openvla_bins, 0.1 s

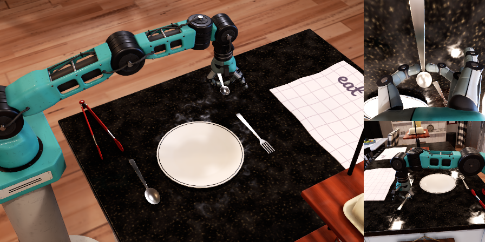R 138 -119 1604, 7 69 72, 99 -15 5, 8, tips 0 -14 107, 19 70 120, 0 8 109, -19 71 119. Camera 1106, -2 -70 -71

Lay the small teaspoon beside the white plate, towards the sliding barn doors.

127 126 120 129 131 128 0 128 128 128 128 128 128 128 128 128 128 128 128
